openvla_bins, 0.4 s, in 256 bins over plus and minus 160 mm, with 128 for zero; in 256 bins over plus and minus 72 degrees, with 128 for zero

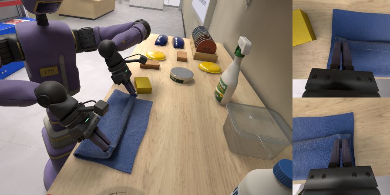R -111 123 449, 59 72 36, -20 56 -80, 4. L -55 -25 659, 43 79 44, -21 56 -80, 4. Camera 423, 10 -81 -58

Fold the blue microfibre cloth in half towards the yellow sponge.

143 145 136 128 128 128 0 142 145 136 126 132 122 0
